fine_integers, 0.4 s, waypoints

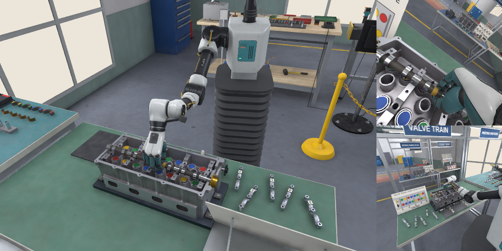R 671 -317 155, -2 11 -99, 98 -17 -4, 14, tips 17 35 124, 20 60 125, 4 68 125, -12 58 121, -28 61 109. Base. Camera 1386 -73 853, -81 -15 -57, -17 99 -3
67141,-31713,15486,-23296,-19580,-878,1392,1657,3487,12363,1998,5987,12530,434,6772,12548,-1222,5798,12129,-2783,6133,10908,0,0,0

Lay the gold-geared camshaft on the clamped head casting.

67183,-31719,15001,-23794,-19920,1286,0,1941,6491,10861,1983,4404,11911,482,5768,12175,-1198,5576,12034,-2702,5922,10858,2,17,-1
